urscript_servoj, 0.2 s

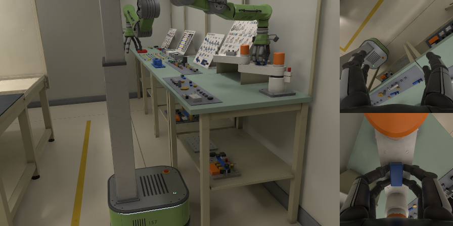R joints -13 52 11 23 147 105 -57, 667 -60 943, 0 0 -100, -80 -60 0, 22, tips 18 -19 146, 18 20 146, -18 19 145, -18 -19 145. L joints 100 -27 66 78 110 160 -124, 22 539 992, 0 0 -100, 68 73 0, 126, tips 18 74 147, 18 -74 147, -18 -74 147, -18 74 147. Torso joints 810. Base. Camera -138 -1568 1196, 18 94 -30, 98 -20 -4
servoj([-0.2293, 0.9150, 0.1918, 0.4020, 2.5659, 1.8275, -0.9880]) # right
rq_move(210) # right
set_thumb([0.018, -0.019, 0.146]) # right
set_index([0.018, 0.020, 0.146]) # right
set_middle([-0.018, 0.019, 0.145]) # right
set_ring([-0.018, -0.019, 0.145]) # right
servoj([1.7479, -0.4709, 1.1539, 1.3553, 1.9168, 2.7898, -2.1589]) # left
rq_move(0) # left
set_thumb([0.018, 0.074, 0.147]) # left
set_index([0.018, -0.074, 0.147]) # left
set_middle([-0.018, -0.074, 0.147]) # left
set_ring([-0.018, 0.074, 0.147]) # left
set_torso([0.810])
set_base([0.000, 0.000, 0.0000])

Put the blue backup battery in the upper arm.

servoj([-0.2291, 0.9163, 0.1898, 0.4011, 2.5668, 1.8261, -0.9873]) # right
rq_move(239) # right
set_thumb([0.018, -0.011, 0.143]) # right
set_index([0.018, 0.008, 0.142]) # right
set_middle([-0.018, 0.008, 0.141]) # right
set_ring([-0.018, -0.007, 0.141]) # right
set_base([0.000, 0.000, -0.0001])
